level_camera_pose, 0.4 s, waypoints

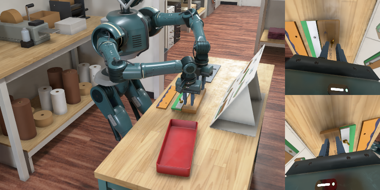R 199 709 1283, 7 98 20, -93 0 36, 22. L 272 700 1428, -1 100 0, 81 1 -59, 23. Base. Camera 760, -1 46 89, 100 3 0
R550677571507598520407500536022 L568675607499600500581501441023 B500500500

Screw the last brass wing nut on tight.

R550681571507598520407500536022 L568678607500600500581500441023
